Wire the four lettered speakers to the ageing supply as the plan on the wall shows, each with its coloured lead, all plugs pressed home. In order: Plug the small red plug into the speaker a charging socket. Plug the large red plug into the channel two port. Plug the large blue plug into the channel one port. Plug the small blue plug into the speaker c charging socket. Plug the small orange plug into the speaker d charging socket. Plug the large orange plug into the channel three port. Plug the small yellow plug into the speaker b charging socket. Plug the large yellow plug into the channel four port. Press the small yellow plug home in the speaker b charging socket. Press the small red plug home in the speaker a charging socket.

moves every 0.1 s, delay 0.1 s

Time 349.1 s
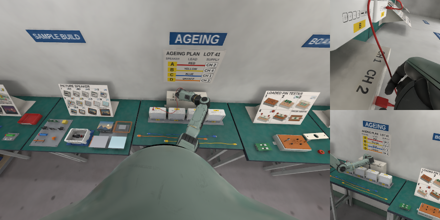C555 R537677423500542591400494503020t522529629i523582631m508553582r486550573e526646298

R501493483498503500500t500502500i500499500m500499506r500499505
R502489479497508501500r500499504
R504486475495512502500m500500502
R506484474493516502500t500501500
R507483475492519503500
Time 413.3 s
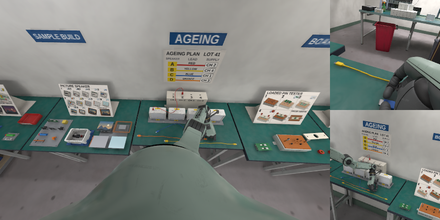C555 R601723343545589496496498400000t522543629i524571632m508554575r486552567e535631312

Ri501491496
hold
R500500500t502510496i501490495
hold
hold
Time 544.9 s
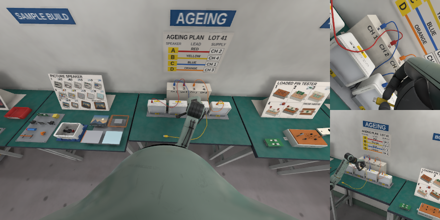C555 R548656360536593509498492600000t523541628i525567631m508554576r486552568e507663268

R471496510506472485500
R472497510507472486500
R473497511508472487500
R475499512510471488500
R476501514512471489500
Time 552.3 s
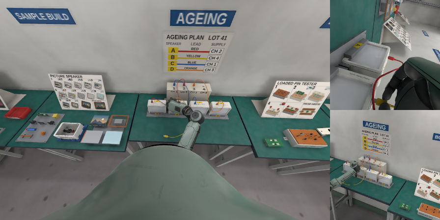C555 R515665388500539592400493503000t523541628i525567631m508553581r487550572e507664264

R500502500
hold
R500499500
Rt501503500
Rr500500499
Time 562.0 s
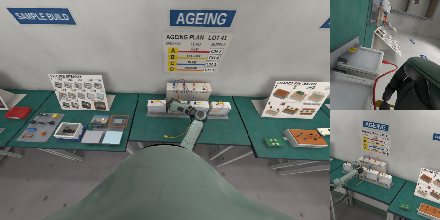C555 R514665388484537592402483490000t522541629i524566632m508554576r487551567e511662269

hold
R500499500497500499500
R500499501494500498500
R500499502492500497500
R500499501492500497500
R500499500495500498500
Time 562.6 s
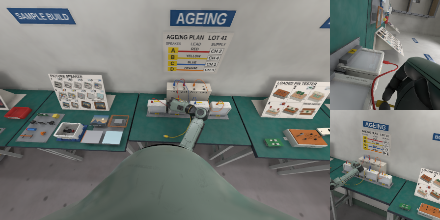C555 R514664388486544588401485491000t522541629i524566632m508554576r487551567e511662271

R500499501498500499500
hold
hold
hold
R499500499
R499501499
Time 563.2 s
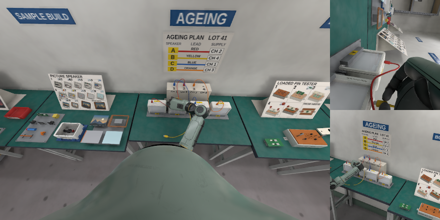C555 R514664388487549586401487492000t522541629i524566632m508554576r487551567e512661272

hold
R500501500
R500501500
R500501500
R499501500500502500500
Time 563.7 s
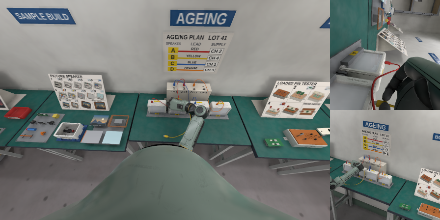C555 R514665388486549586401487492000t522541629i524566632m508554576r487551567e512661272

R499501499500504500500
R500501499500501500500
R500501500500497500500
R501501501500495500500
R501501501500495500500
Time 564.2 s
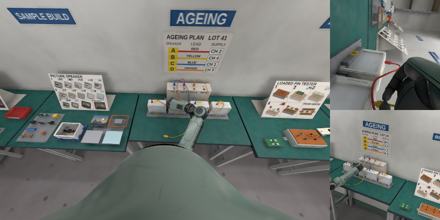C555 R514665388487549586401487493000t521541629i524566632m508554576r487551567e512662272

R500501500500499500500t502508496i502492495
R499501500500503500500t502509496i502491495
Rt502510495i502490494
Rt502511495i502489494
Rt502512494i502488493
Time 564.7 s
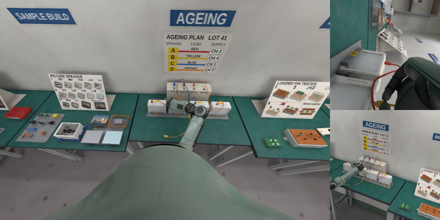C555 R514665388486548586401487491000t521541629i525566632m508554576r487551567e512661272

hold
hold
hold
R500500501
R500499501
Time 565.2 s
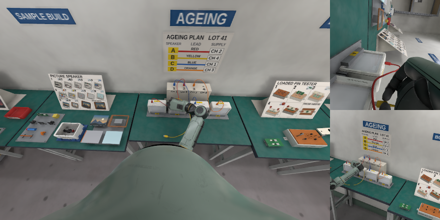C555 R514665388486548586401487491000t521541629i524566632m508554576r487551567e512661272

R500499502t502511495i502489494
Rt502507497i502492496m500500499
R499499501i502493496
Ri501493496
hold
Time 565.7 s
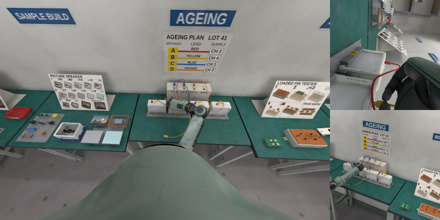C555 R514665388486548586401487491000t522541629i525566632m508554575r487551567e512661272

hold
hold
R500500499
R500499498
R501499499
R501500499
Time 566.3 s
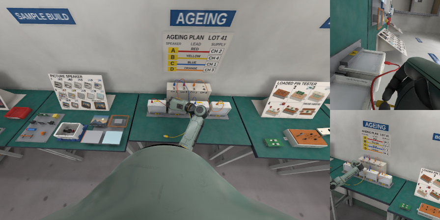C555 R514665388486548586401487492000t522541629i524566632m508554575r487551567e512661272

hold
R500501500
R500502500
hold
R500501500
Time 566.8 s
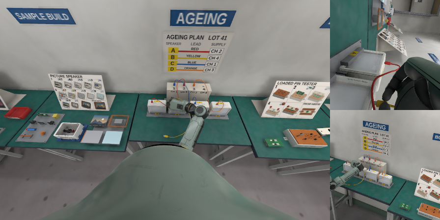C555 R514665388486548586401487491000t522541629i524566632m508554575r487551567e512661272

R500502500
hold
Rt501508496i502492495m500500501
Rt502509496i502491495
Rt502511495i502490494
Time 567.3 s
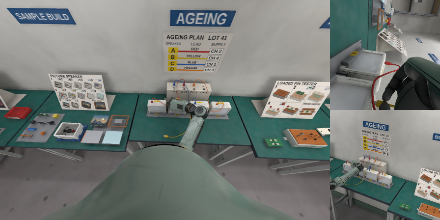C555 R514665388486548586401487491000t522541629i525566632m508554575r487551567e512661272

Ri502489494
Rt502513494i502488493
hold
R500500501
R500499501
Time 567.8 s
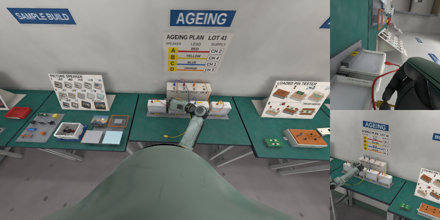C555 R514665388486548586401487491000t521542629i524566632m508554576r487551567e512661272

Rt502511495i502489494
R501498500t502508497i502492496m500500499
R502498499t502507497i502493496
R502500500
Ri501493496
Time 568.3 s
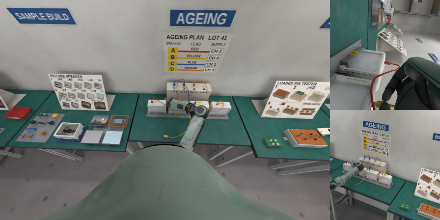C555 R514665388486548586401487492000t521542630i525566632m508554576r487551567e512661272

R500501500
R499502500
R499502500
R500502500
hold
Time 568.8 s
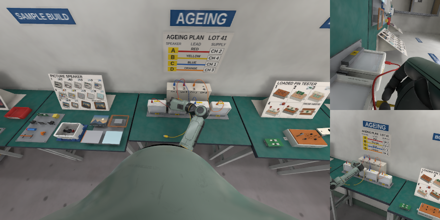C555 R514665388486548586401487492000t521542629i525566632m508554575r487551567e512661272

Rt502508496i501492495m500500501
Rt502509496i501491495
Rt502510495i502490494
Rt502511495i502489494
Rt502512494i502488493
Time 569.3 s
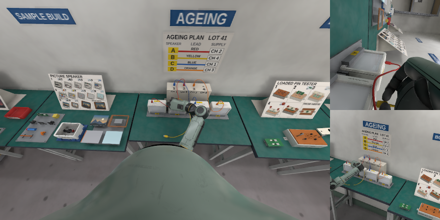C555 R514665388486548586401487491000t521542629i525566632m508554576r487551567e512661272

hold
hold
R500501500500499501500t503514493i503487491
R501500500500497502500i503486491
R501500500499495502500t503515493
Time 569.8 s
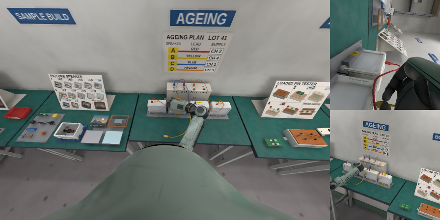C555 R514665388485548586401486491000t520542629i524566632m508554576r487551567e512661272

R500501501500495502500t503513494i503487492
R500501500500502502500t502509496i501491495m500500499
R499502500500509502500t502510495i500489493
R497502500500513502500t502511495i497489493
R497500500500512501500t503510495
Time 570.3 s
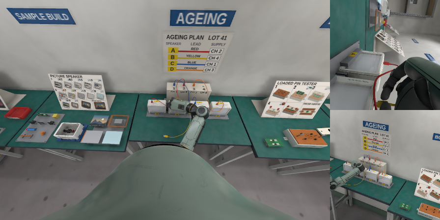C555 R514666388484548586402482492000t520542629i526566633m508554575r487551567e512661272

R500499500500503500500t504512494i502488492
R502500500501493500500t504511495i503489493
R503501500501489500500t504508496i502491495
R502501501500490500500t503509496
R500502500499498500500t502510495i500490494
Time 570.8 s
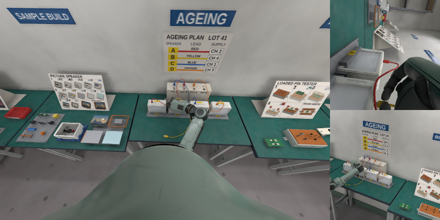C555 R514666388486547587402481494000t521542630i526566632m508554575r487551567e512661271

R499501500499505500500t503511494i502488493m500500501
R499501500500505500500t503513494i502487492
Rt503514493i502486491
R500501501500501500500t503515493i501485491
Rt504514493i503486492
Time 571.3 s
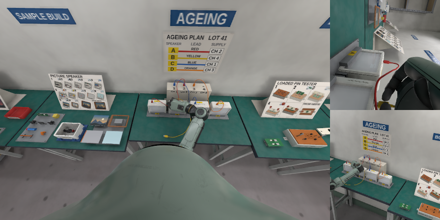C555 R515666388486548587402481494000t520542630i524566632m508554576r487551567e512662271

Rt503510495i502490494m500500499
Rt503508496i502492495
hold
hold
R500500500t503510495i501490494m500500501
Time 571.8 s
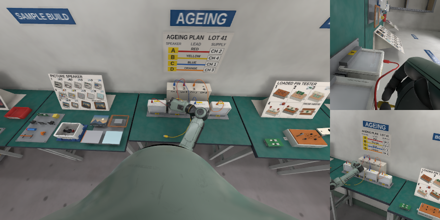C555 R515666388486548587402481494000t520542630i525566632m508554575r487551567e511662271

R500498500t503511495i501489494
R499495500t502510495i501490494
R499492500t502509496i501492495
R499490499
R500488498
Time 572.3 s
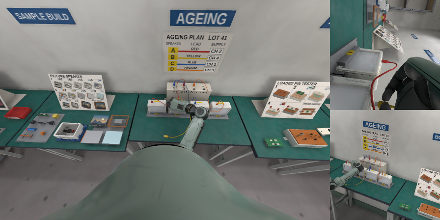C555 R514664388486548587402481495000t520541630i524566632m508554576r487551567e512662271

R500486497
R500485497
R500487498
R500491498
R500495498
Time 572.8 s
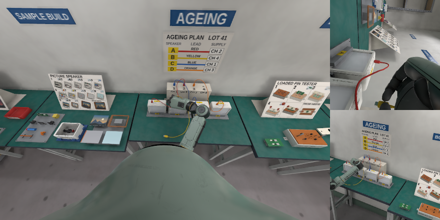C555 R514657386486548587402482495000t520541630i524566632m508554576r487551567e512661272

hold
hold
hold
R500496500
R500491499
R500491495498502498500
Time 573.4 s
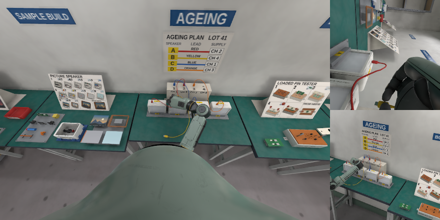C555 R514655386486548587402481495000t520541630i524566632m508554576r487551567e512661272

R500494490496503497500
R499498485493505497500
R500501482489507496500
R500506480485509496500
R500509478482511498500t503510495i502490494
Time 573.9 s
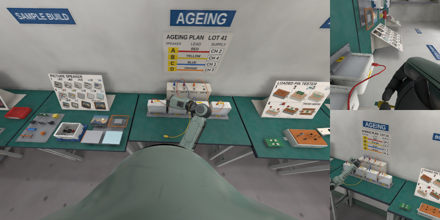C555 R515652380494555583401486502000t520541630i524566632m508554576r487551567e511662270

R500509479479512501500i502491495
R501508482477512503500t503511495i502490494
R501507485477513505500t502512494i502489493
R502507487477513506500t503513493i503488492
R502508487478513507500t503515493i503486492
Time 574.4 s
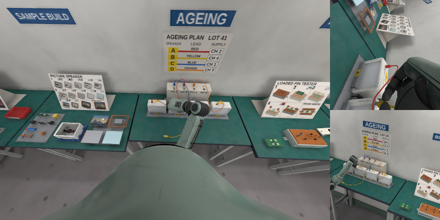C555 R515659367509585552405491531000t521541630i524566632m508554576r487551567e510662271

R502509487479514509500t503516492i502486491
R502511488480514510500t502511495i498490494m500500499
R503513488481515511500t504513493i502488492
R503514489482516512500t505509495i502492495
R503516491483517512500t503509495i500493496
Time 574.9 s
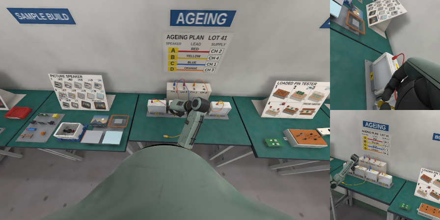C555 R516665358501599513419493559000t520542630i526565632m508554575r487551567e512661275

R503518492485517512500
R504521492486516512500
R508525495489515511500
R511528498491515510500
R511531501494513507500t503510495m500500501
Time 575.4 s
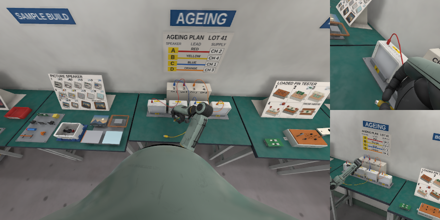C555 R517674353480597490441496580000t521541630i525565632m508554575r487551567e512661271

R510532503497511505500t503511494i502491495
R507531502498508503500t503513493i502490494
R503528501499506501500t503514493i502489494
R498521500t503515492i502488493
R495515498500502499500t504516491i502486492
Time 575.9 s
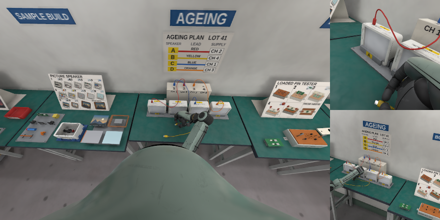C555 R521693353465593486460498592000t520541630i525565632m508554576r487551567e511663266

R493510497t505514492i502488493
R493507496t504510495i500492495m500500499
R496503497501500500500t501508496i497493495
R498501499t502508496i498492494
Rt503509496i500490494
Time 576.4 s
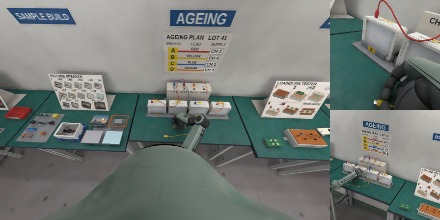C555 R519698352465593487462498592000t521543629i526566633m508554575r487551567e508664263

Rt504511495i502488493m500500501
R500500500t504512495i502487493
hold
Ri503487492
hold
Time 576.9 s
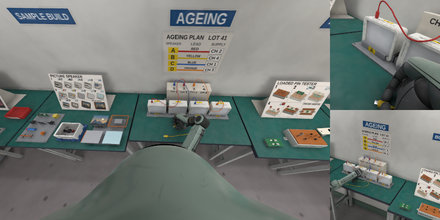C555 R518698352465593488462498592000t520542629i524566633m508554576r487551567e508664263

R500500500
hold
hold
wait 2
Rt501505498i499493496
Rt500499500i500500501
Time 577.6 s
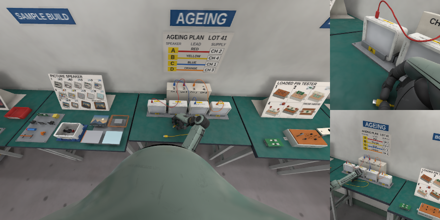C555 R518698352465593487462498592000t523543629i529565633m508554576r487551567e508664263

Ri500501500
Rt500499500
Rt500498500i500502500
Rt500498500i500503500m500500501r500499501
Rt500495500i499507499m500499504r500499503
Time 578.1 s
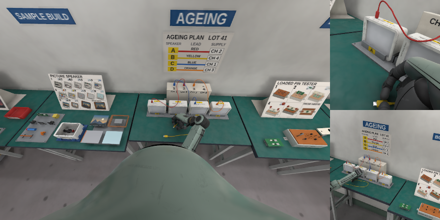C555 R518698352465593488462498592000t523542629i529566633m508554576r487551567e508664263

Rt500492500i498509498m500500507r500498507
Rt500492500i497509498m500500507r500497508
Rt499496500m500500507r500498507
Ri497502499m500499506r500500505
Rt500502499m500499505
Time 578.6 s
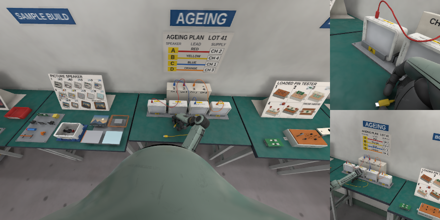C555 R518698352465593488462498592013t523533629i526577631m508554584r487548576e508664263

Ri498500500r500500502
Ri499500500
hold
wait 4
R500500501500492500500
R500501502500485500500
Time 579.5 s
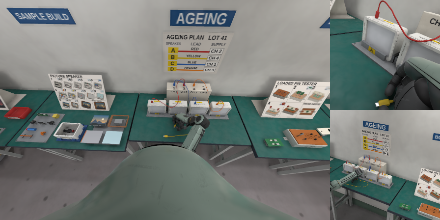C555 R518698352465593488462498592011t522535628i523578631m508553589r487548579e508664263

R500501504500480500500
R499501504500478500500
R499500504500477500500
R498500503499479500500
R499502502499485500500
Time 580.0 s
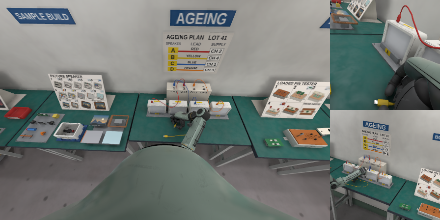C555 R518698353472593476430498571011t522535628i523578631m508553589r487548579e515660276

R499504501500492500500
R500504501500497500500
R501505500500499500500
Rt499500501
hold
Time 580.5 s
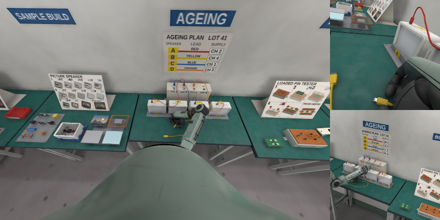C555 R518700354476593471420498560011t523535628i523578630m508553589r487548579e517657282

hold
Rt498502501i500497500
Rt498504501i500495500
hold
Ri501495500
Ri501495500
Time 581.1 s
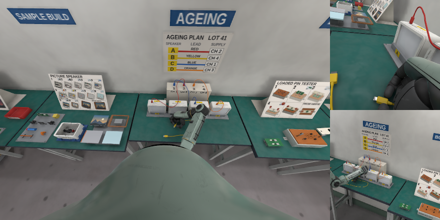C555 R519700354477593471420498560006t524538628i524573630m508553589r487548579e517657282

hold
Rt498502500i500495500
Rt498503500i500495500
Rt499499501i499500500
Rt499501500i500499499m500500499
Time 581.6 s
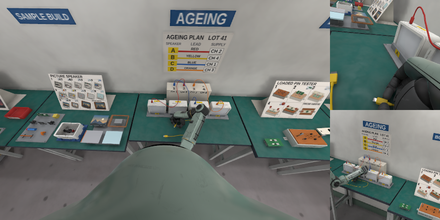C555 R519700354477593471420498560001t523539628i525567631m508553589r487548579e517657282

Rt499503499i500497498m500500496r500500497
Rt499504499i501496498r500500496
Rm500500496
Rt499505499i501495498m500500496r500500497
Rm500500496r500500497
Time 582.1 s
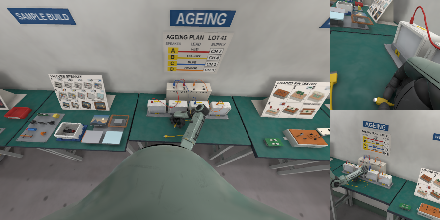C555 R519700354477593471420498560001t524540627i525567630m508553585r487548576e517657282

Rm500500496r500500497
Rm500500496r500501497
Rt499506499m500500496r500501497
R499502500
R500501500m500501497r500501497
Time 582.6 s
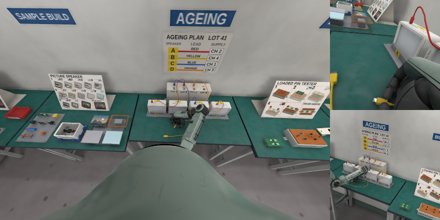C555 R519700354477593471420498560001t523540628i525566630m508553578r487549571e517657282

R500498500
R500494500
R500490500t501504499r500502499
R500488500t501502499i501497498m500500501
R500490500i500497499m500500502r500500501
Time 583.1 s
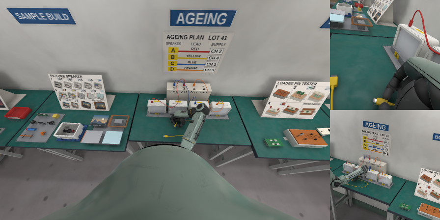C555 R519696354477593471420498560001t523540628i525567631m508554576r487551568e517657282

R500495500m500499504r500499503
Rr500499503
Rm500499503r500499503
hold
R499495501501502499500
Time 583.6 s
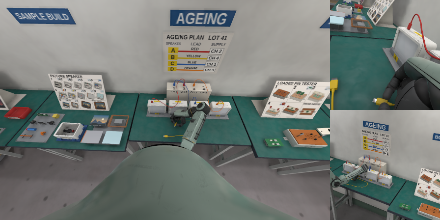C555 R519695354476593471420498560001t523540628i525567631m508552580r487550571e517657282

R498485503503505497500
R496476504506506495500
R494470504510506494500
R492465505513504492500i501497498
R492460505516500489500t501504499i501496498m500501499r500501498
